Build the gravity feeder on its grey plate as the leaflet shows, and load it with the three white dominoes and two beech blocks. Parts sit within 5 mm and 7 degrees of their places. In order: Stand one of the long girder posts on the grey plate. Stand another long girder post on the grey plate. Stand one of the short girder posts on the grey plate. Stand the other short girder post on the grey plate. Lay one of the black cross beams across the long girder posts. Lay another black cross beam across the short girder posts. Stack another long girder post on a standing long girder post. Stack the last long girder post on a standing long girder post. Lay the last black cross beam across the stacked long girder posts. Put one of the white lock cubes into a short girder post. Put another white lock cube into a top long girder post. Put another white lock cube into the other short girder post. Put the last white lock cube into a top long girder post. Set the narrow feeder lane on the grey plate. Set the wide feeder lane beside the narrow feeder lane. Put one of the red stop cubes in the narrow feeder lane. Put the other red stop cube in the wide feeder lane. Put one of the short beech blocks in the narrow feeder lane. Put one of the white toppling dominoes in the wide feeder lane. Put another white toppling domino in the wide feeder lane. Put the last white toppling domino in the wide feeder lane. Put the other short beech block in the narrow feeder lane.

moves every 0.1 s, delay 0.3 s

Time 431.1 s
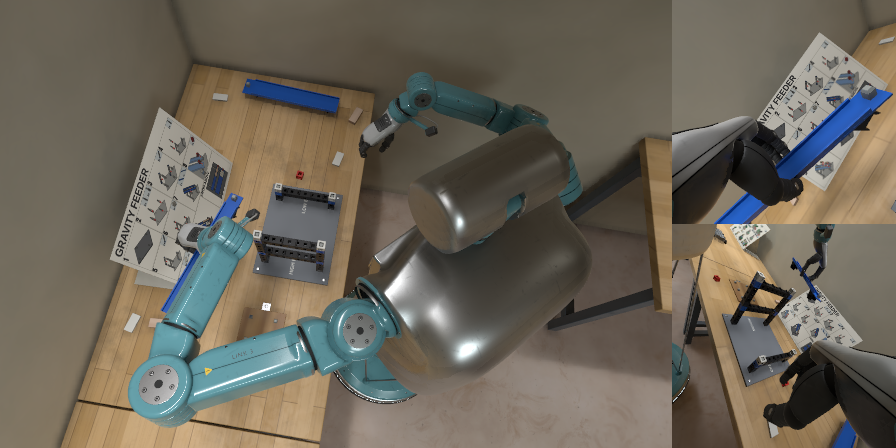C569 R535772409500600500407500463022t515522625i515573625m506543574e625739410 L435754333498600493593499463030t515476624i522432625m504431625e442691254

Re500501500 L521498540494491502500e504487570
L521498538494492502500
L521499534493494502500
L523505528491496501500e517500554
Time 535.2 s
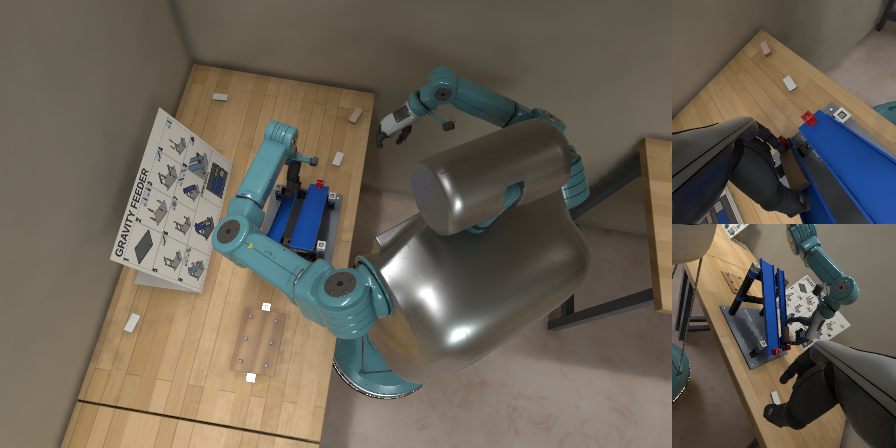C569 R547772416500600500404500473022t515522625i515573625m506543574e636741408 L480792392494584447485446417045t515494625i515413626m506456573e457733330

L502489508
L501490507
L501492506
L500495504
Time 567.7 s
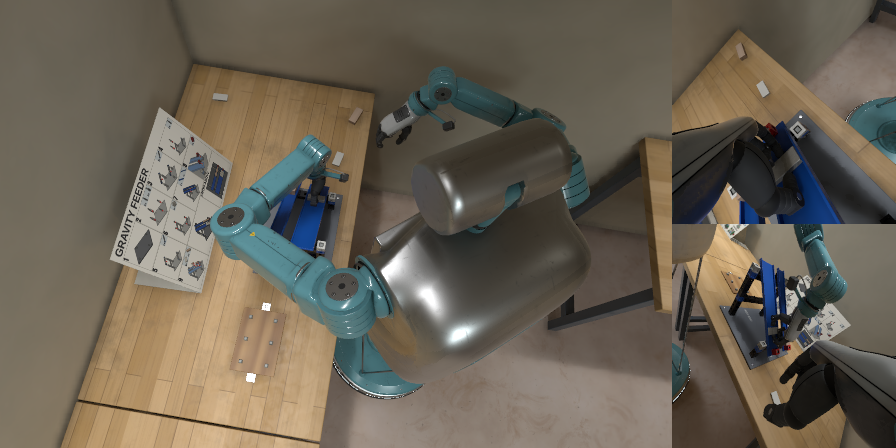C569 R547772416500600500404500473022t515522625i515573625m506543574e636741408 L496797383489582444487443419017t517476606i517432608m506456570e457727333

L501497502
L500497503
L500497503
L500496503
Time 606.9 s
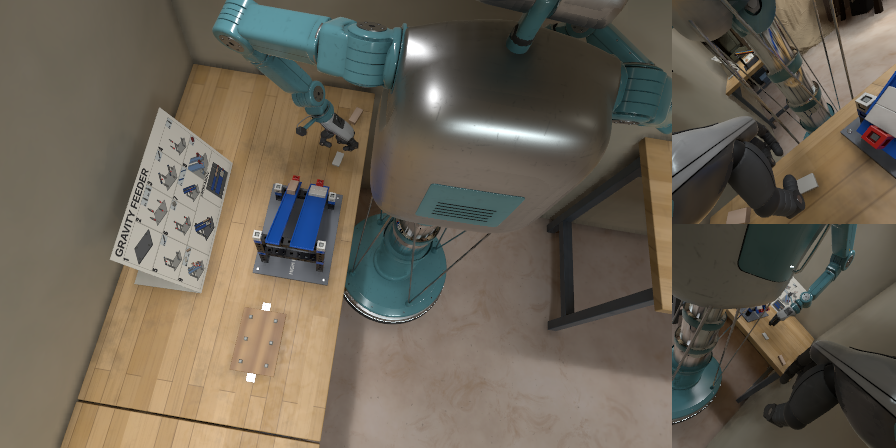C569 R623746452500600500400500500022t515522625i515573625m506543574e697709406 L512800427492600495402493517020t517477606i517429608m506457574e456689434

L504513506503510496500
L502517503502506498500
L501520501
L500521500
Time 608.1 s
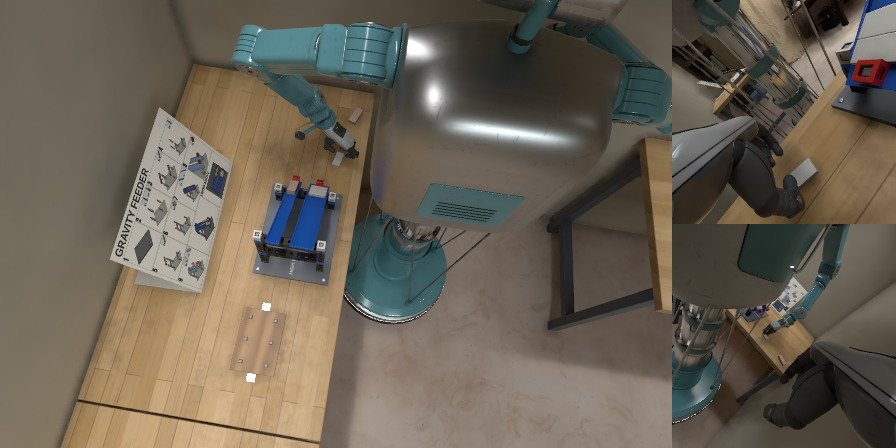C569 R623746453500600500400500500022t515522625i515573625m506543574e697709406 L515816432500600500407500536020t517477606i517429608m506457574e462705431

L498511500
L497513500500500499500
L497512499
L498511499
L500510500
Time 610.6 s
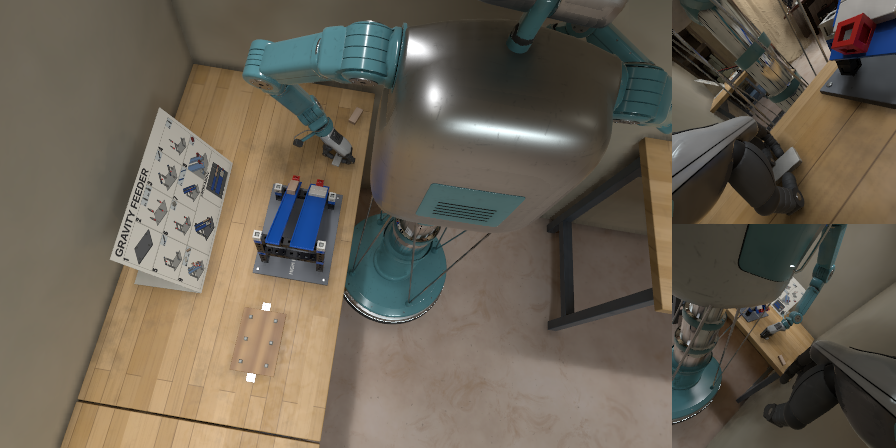C569 R623746452500600500400500500022t515522625i515573625m506543574e697709406 L514826432501600500407500536014t517474606i518434607m506457574e467713428

L498502500t500499499m500500497
L498501500
L499498499t500498500i500502500m500500497
L499495499m500500497
L500494500t500499500
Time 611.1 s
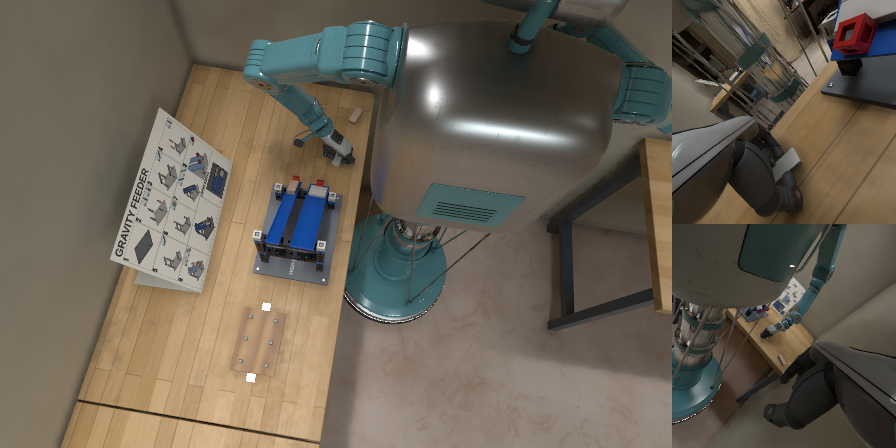C569 R623746452500600500400500500022t515522625i515573625m506543574e697709406 L514826432501600500407501536012t517473606i518436607m506456573e467713428

L500494501m500500499
L500495501
L500496500
Lm500500501
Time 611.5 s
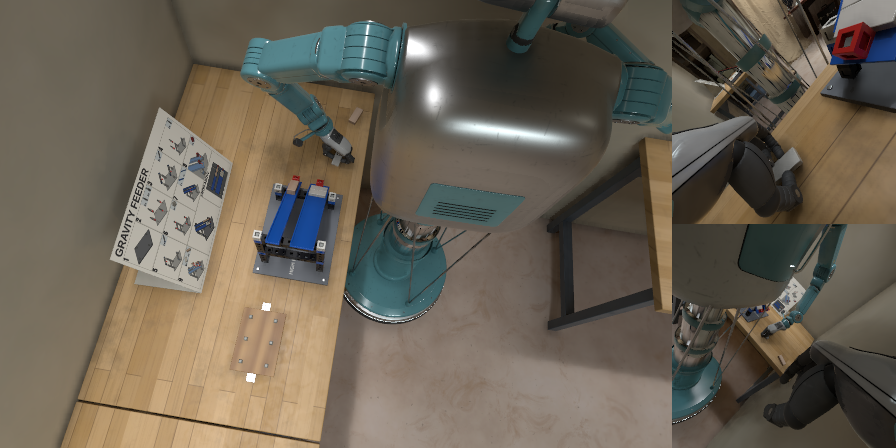C569 R623746452500600500400500500022t515522625i515573625m506543574e697709406 L514824431500600500407500536011t517472606i518436608m506456569e466712429

hold
hold
L500493500
L499486500
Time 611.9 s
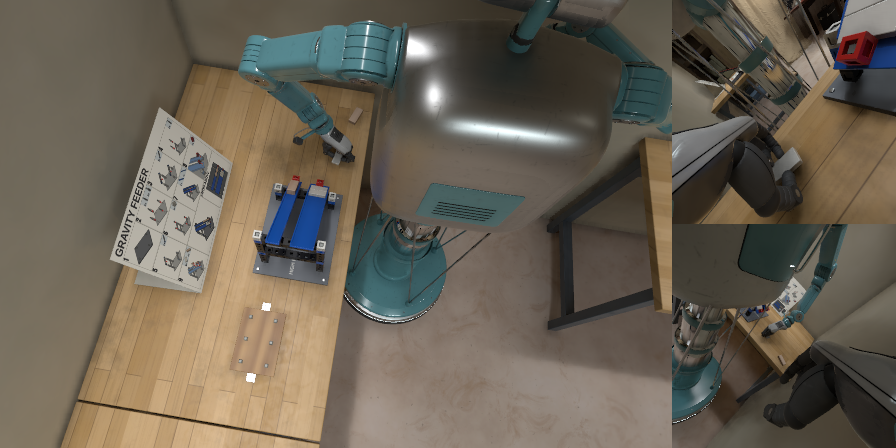C569 R623746452500600500400500500022t515522625i515573625m506543574e697709406 L514823431500600500407500536011t517472606i518436608m506456569e465711429

L498481500
L498482500
L499489499
L500496499
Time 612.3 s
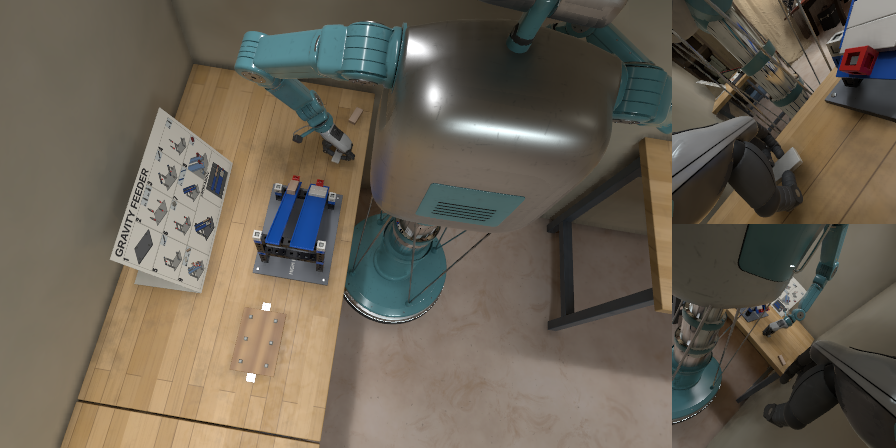C569 R623746452500600500400500500022t515522625i515573625m506543574e697709406 L513819431500600500407500536011t517472606i518436608m506456570e464708429

hold
hold
hold
hold
Le498504491
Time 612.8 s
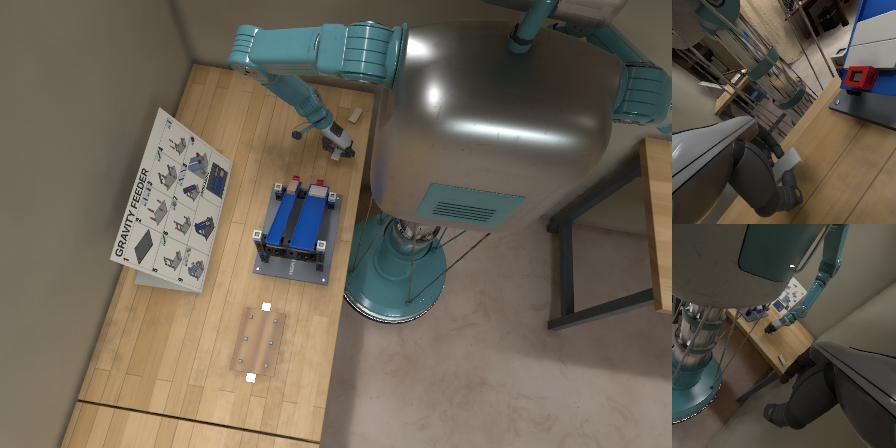C569 R623746452500600500400500500022t515522625i515573625m506543574e697709406 L513815431500600500407500536011t517472606i518436608m506456570e461704429

Le497506485
Le497506484
L500500501e498506485
Lt500501500e498507485
Le499507485
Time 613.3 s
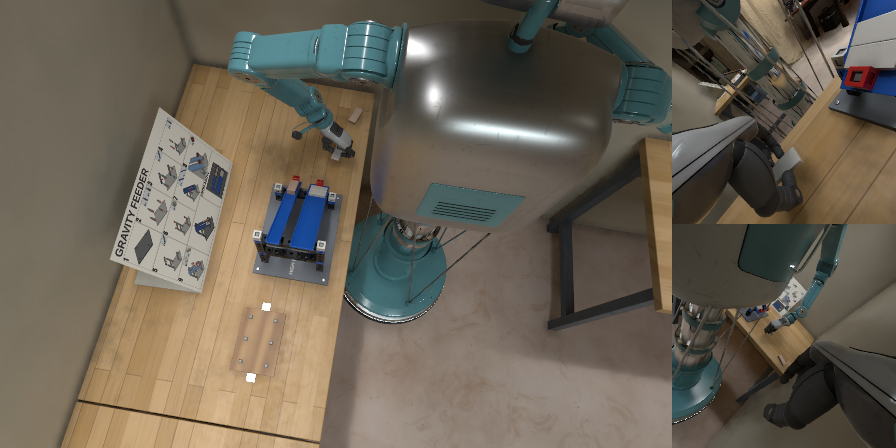C569 R623746452500600500400500500022t515522625i515573625m506543574e697709406 L513815431501600500407501536011t517472606i518436608m506456570e460705426

Le500507484
Lt500499500e501507484
L500500499500499500500e501507484
L499496498500497501500
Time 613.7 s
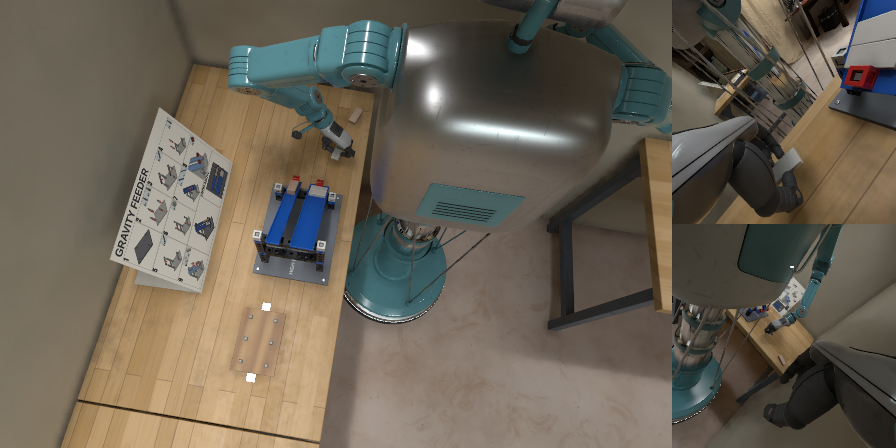C569 R623746453500600500400500500022t515522625i515573625m506543574e697709406 L513815431500600500407500536012t517473606i518436608m506456570e459708420

L499491497499494502500e494495491
L498486496498490504500
L498482494497487505500
L497479494497486505500
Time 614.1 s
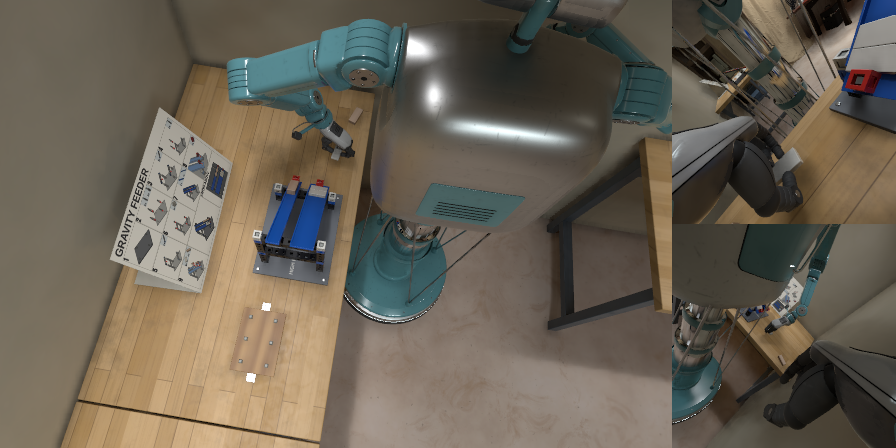C569 R623746452500600500400500500022t515522625i515573625m506543574e697709406 L513814431500600500406500533011t517473607i518436608m506456570e459710414

L497478494497485505500
L497478494497485505500
L498479494497485505500
L498482493496485505500
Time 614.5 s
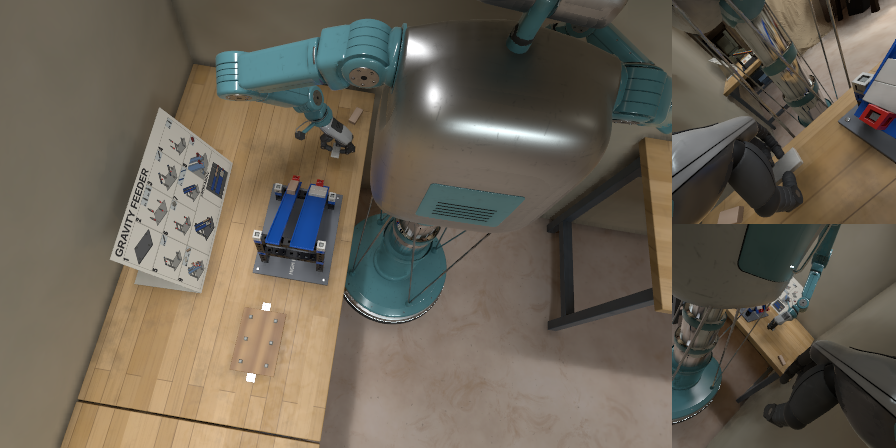C569 R623746452500600500400500500022t515522625i515573625m506543574e697709406 L511806428493600495401493515011t517473607i518436608m506456570e454703412

L497484492496485505500
L496487490497485505500
L495490488497485505500
L495491487496485505500
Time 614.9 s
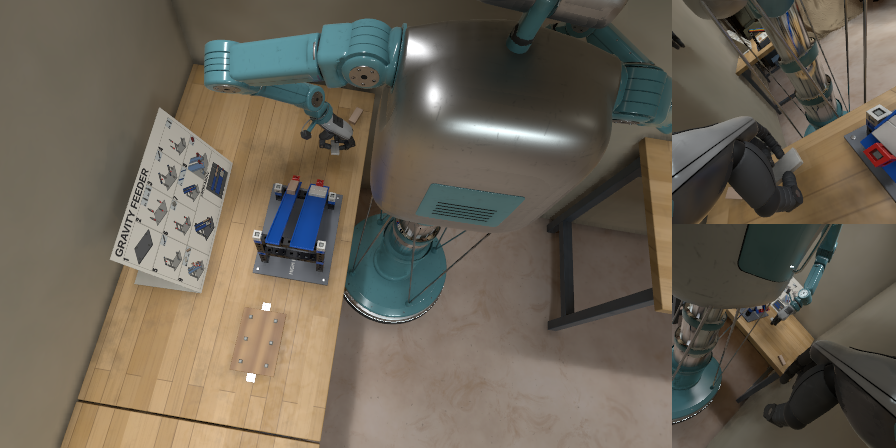C569 R623746452500600500400500500022t515522625i515573625m506543574e697709406 L510798425487598489401486494011t517473607i518436608m506456570e450695411

L495492487496485505500
L496492486497485505500
L496491485497485506500
L496491486497485506500
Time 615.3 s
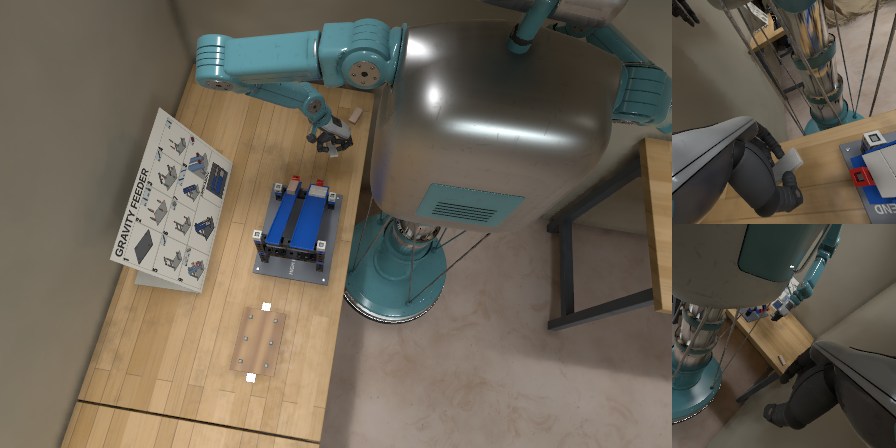C569 R623746452500600500400500500022t515522625i515573625m506543574e697709406 L507793420482597481406478474011t517473607i518436608m506456570e447689409

L496491488497485505500
L496491488497485505500
L495490487496485505500
L495490487497485505500
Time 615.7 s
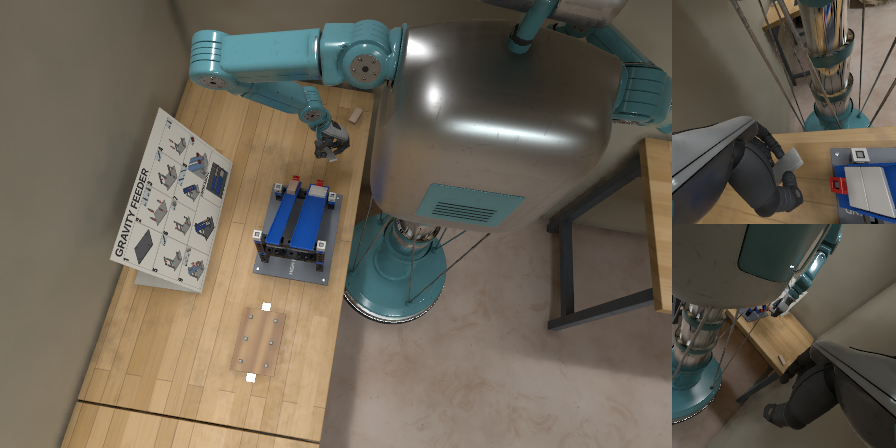C569 R623746452500600500400500500022t515522625i515573625m506543574e697709406 L505789414479594473416469456011t517473607i518436608m506456570e446685407

L495490488497485506500
L495491488497485506500
L495492488497485505500
L494495485497485505500
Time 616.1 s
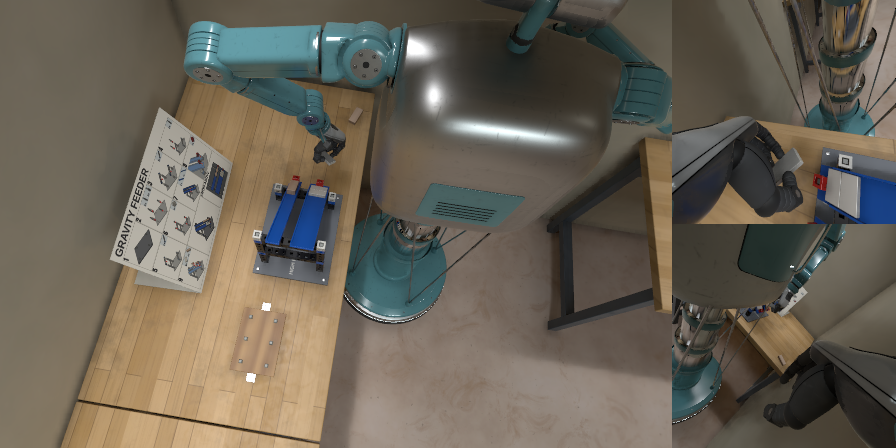C569 R623746452500600500400500500022t515522625i515573625m506543574e697709406 L503785409479591465429461441011t517473607i518436608m506456570e445680407

L494497481496485505500
L494499477496486505500
L495501475497486506500
L495502474497485506500
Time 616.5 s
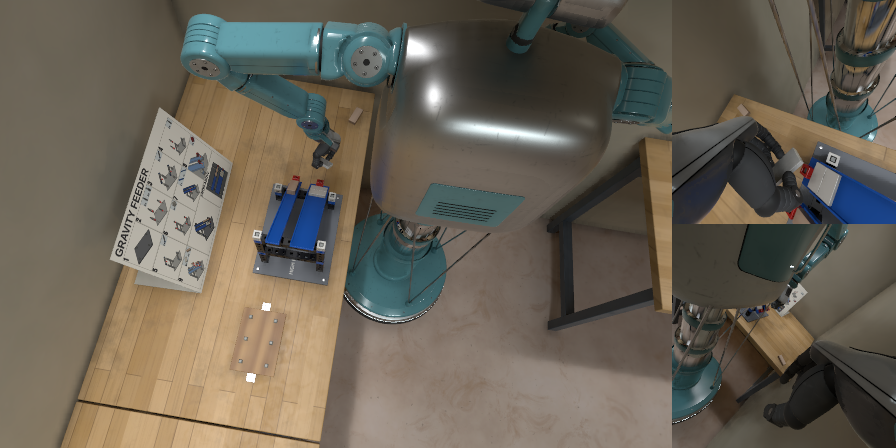C569 R623746453500600500400500500022t515522625i515573625m506543574e697709406 L501782403481588457447453429011t517473607i518436608m506456570e445677408

L496501474497485505500
L496502474496486505500
L496503475497486505500
L496506478497489504500
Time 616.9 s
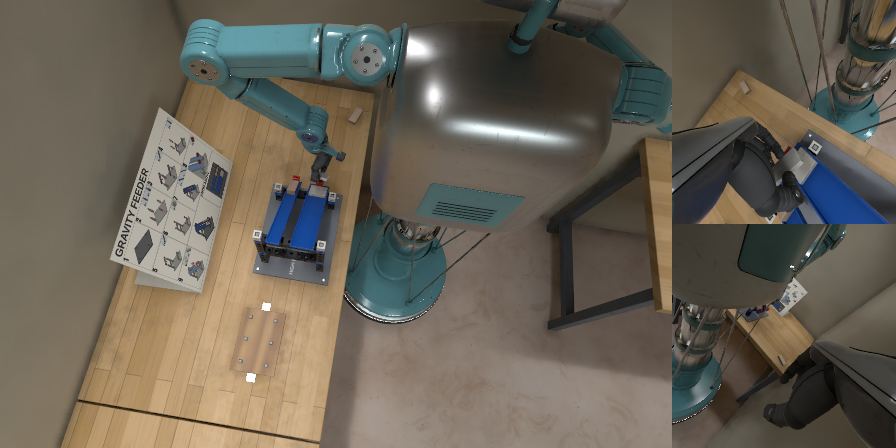C569 R623746452500600500400500500022t515522625i515573625m506543574e697709406 L498782392484585449468447422011t517473607i518436608m506456570e445678406

L497509482498493503500
L498510487
L498510491500499501500
L499509494
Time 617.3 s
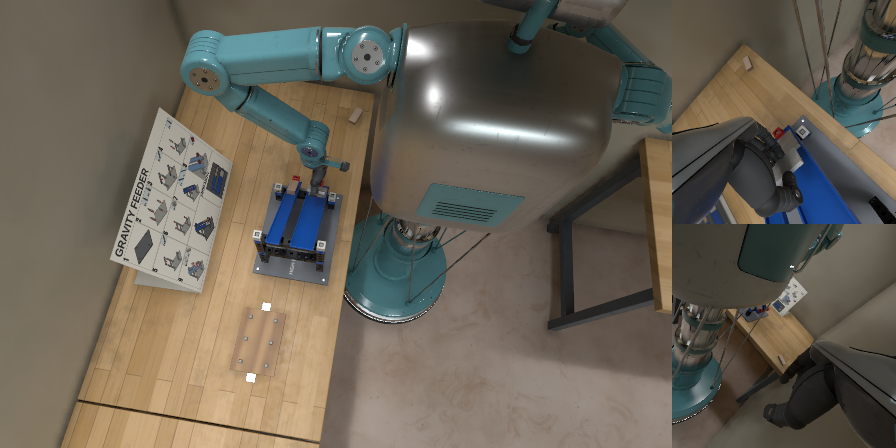C569 R623746452500600500400500500022t515522625i515573625m506543574e697709406 L496784382488581443485442420011t517473607i518436608m506456570e445681402

L499508496
L499506497
L499504497
hold
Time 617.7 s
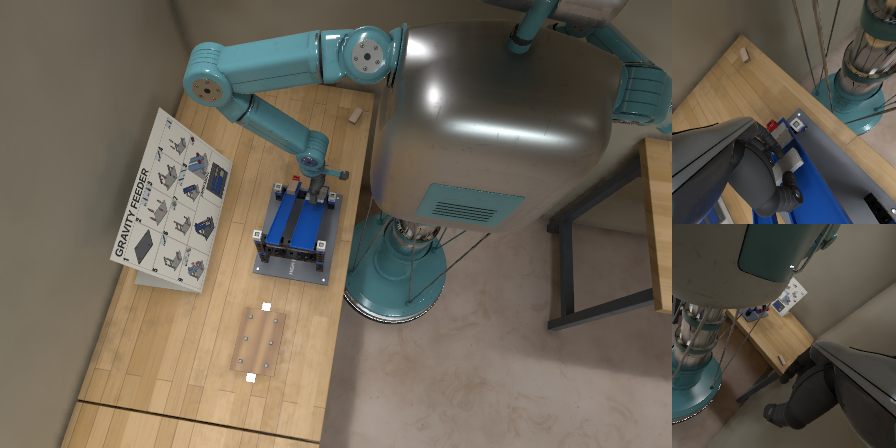C569 R623746452500600500400500500022t515522625i515573625m506543574e697709406 L496788379488581443487442420011t517473607i518436608m506456570e445684398

hold
hold
L499502499
L499504498
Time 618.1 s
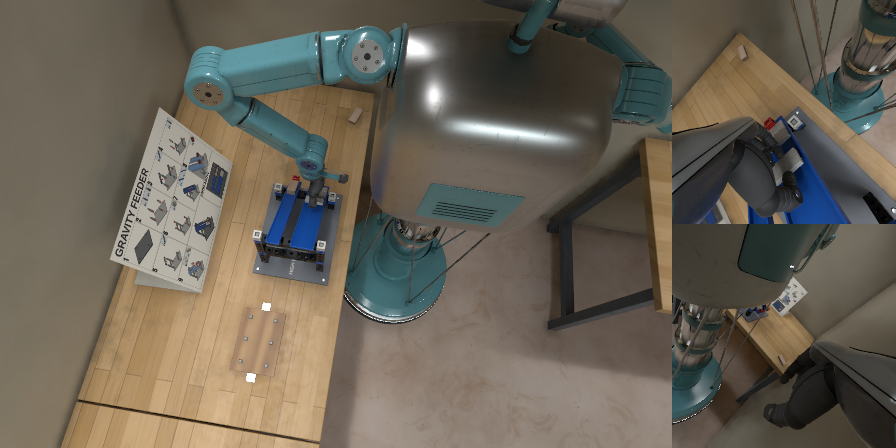C569 R623746452500600500400500500022t515522625i515573625m506543574e697709406 L495789378488581443487442420011t517473607i518436608m506456570e446685396

L500503498
hold
hold
L501501500
hold
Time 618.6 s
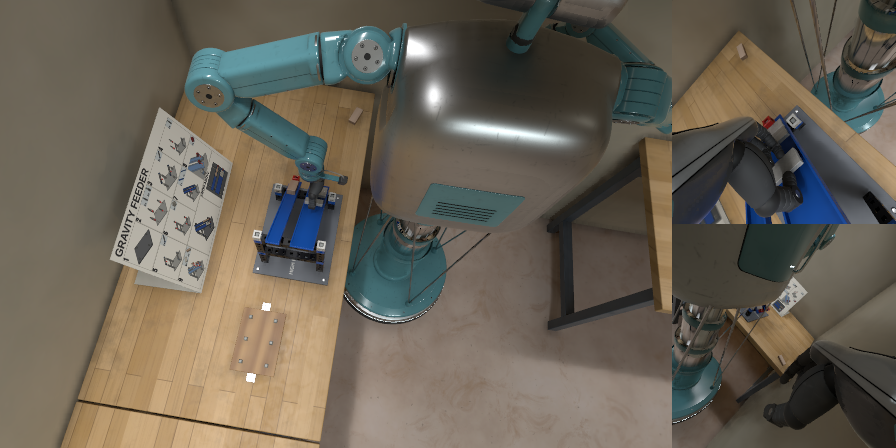C569 R623746452500600500400500500022t515522625i515573625m506543574e697709406 L495790377488581443487442420011t517473607i518436608m506456570e446686396

L501502499
L500502498
L500503498
L500503499
hold
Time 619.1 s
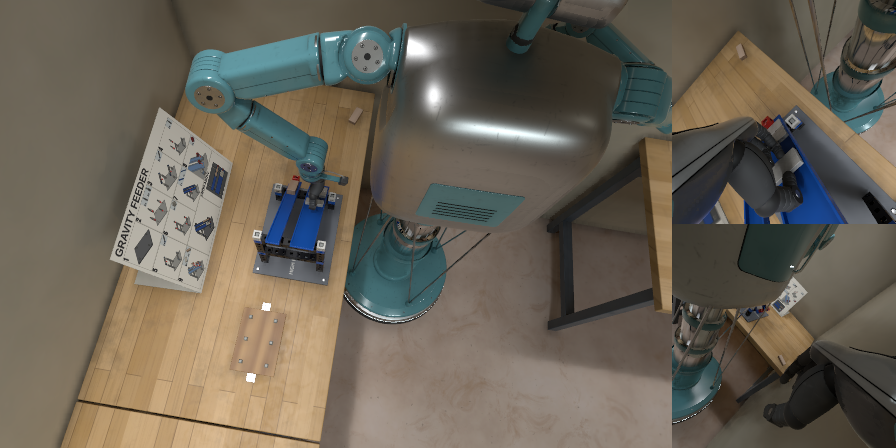C569 R623746452500600500400500500022t515522625i515573625m506543574e697709406 L496791377488581443487442420011t517473607i518436608m506456570e446687395

L500501500
hold
hold
hold
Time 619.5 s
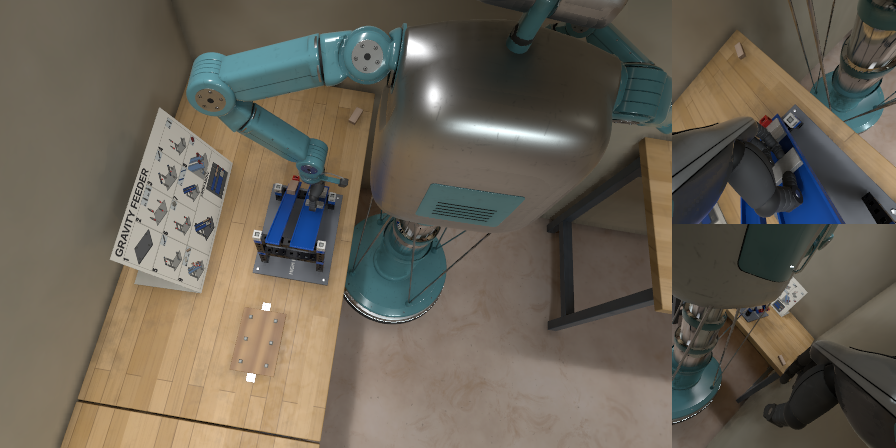C569 R623746452500600500400500500022t515522625i515573625m506543574e697709406 L495792376488581443487442420011t517473607i518436608m506456570e446687394

L500501499
L500502499
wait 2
Li500501500
hold
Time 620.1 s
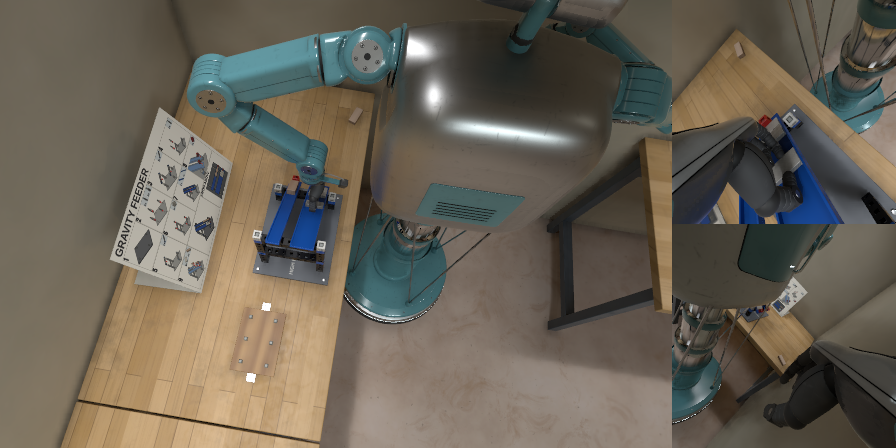C569 R623746452500600500400500500022t515522625i515573625m506543574e697709406 L495793376488581443487442420011t517473607i518437607m506456570e446688394

Lt500501500i500499500
Lt500502500
Lt500503500i500498500
Lt500503500i500497500
Lt499503500i499496500
Lt499501500i499496500
Li499497500
hold
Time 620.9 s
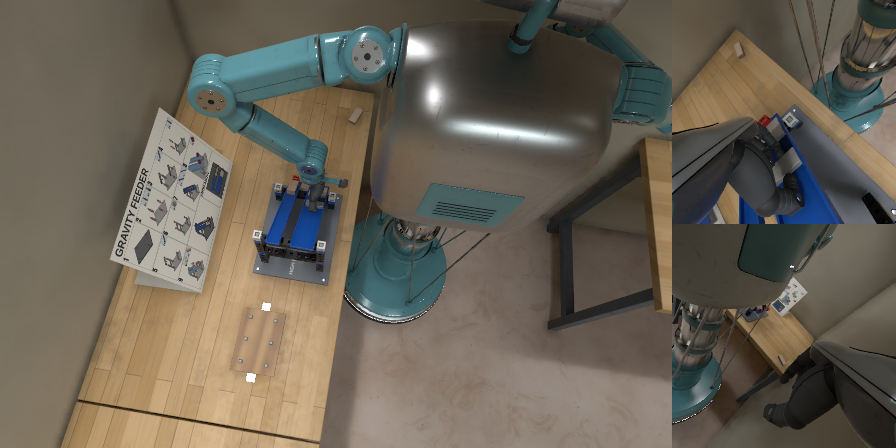C569 R623746452500600500400500500022t515522625i515573625m506543574e697709406 L495793376488581443487442420016t517476607i518434607m506456570e446688394

L500499500
L500497501
L499496502
L499496503
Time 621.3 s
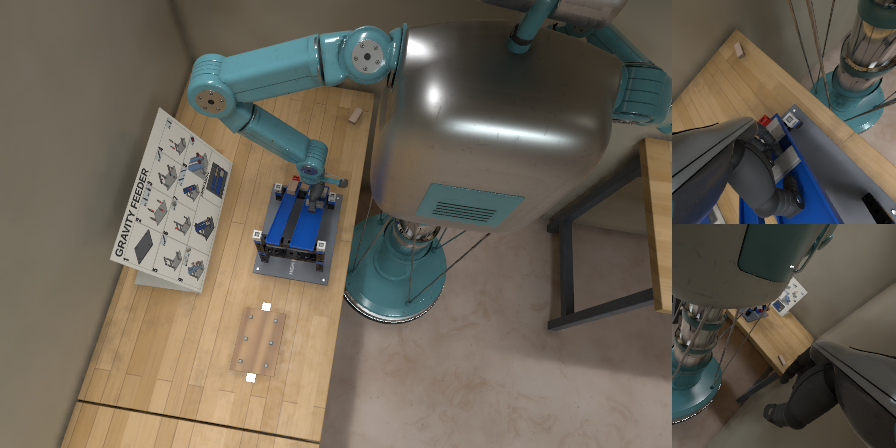C569 R623746452500600500400500500022t515522625i515573625m506543574e697709406 L496793376488581443487442420018t516477607i517431607m506456570e446688394

L500496502t501500500m500500502
L500497502m500500503
L500497501m500500503
L500496502m500500502
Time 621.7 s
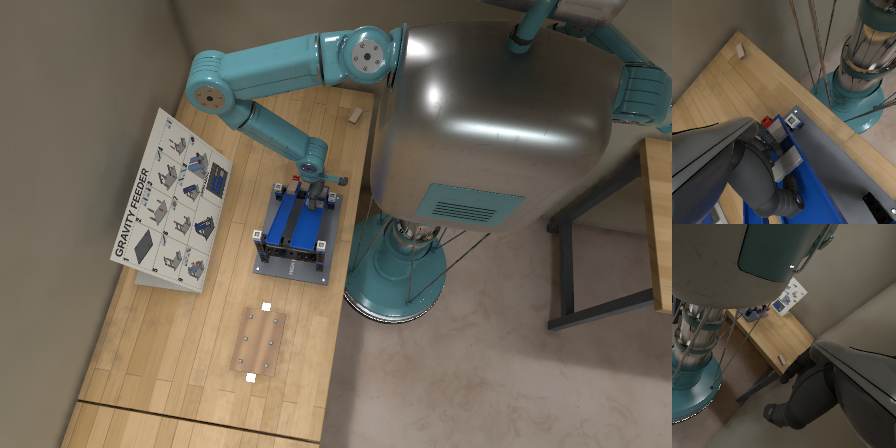C569 R623746453500600500400500500022t515522625i515573625m506543574e697709406 L495791377488581443487442420018t516477607i517430607m506456570e446687395

L501495503m500500502
L501492506
L501490508
L501490508
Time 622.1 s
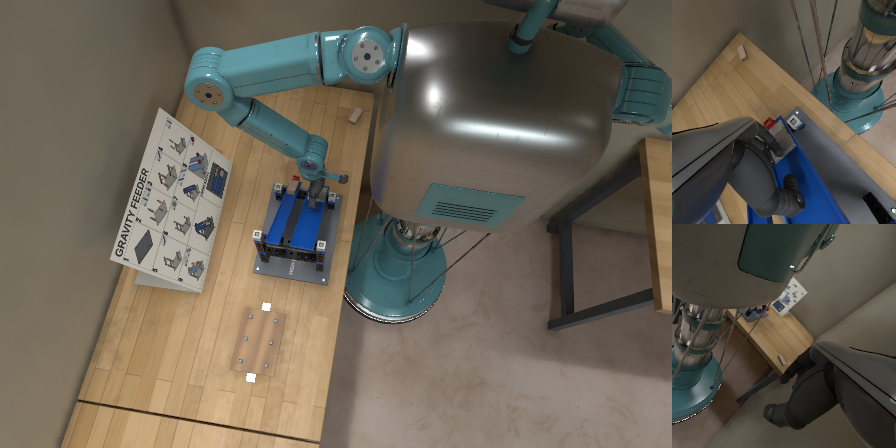C569 R623746452500600500400500500022t515522625i515573625m506543574e697709406 L495789378488581443487442420019t517477607i517430607m506457573e446686396

L501491508
L500492506
L501494504
hold
